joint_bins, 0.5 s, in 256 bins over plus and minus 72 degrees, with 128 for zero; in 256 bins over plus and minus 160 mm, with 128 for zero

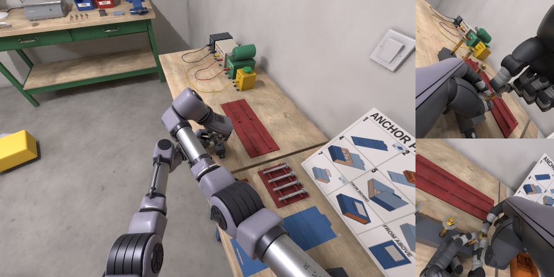R joints 63 -18 34 -45 -109 104, 654 -188 899, 0 0 -100, -13 -99 0, 1, tips 15 35 108, 22 57 109, 5 45 63, -12 42 56, -28 40 51. L joints 52 -19 33 72 -51 -4, 661 -185 871, -24 -96 -16, -97 25 0, 4, tips 15 -37 124, 21 -55 125, 5 -57 125, -12 -43 56, -28 -40 51. Torso joints 350. Base. Head -16 52. Camera 233 -21 1457, 60 -17 -78, -27 -96 0

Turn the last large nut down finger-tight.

128 128 128 128 128 128 29 127 117 131 130 142 131 128 127 131 128 128 131 128 127 130 128 128 128 128 128 128 0 128 128 128 128 128 128 128 128 128 128 128 128 128 128 128 128 128 128 128 128 128
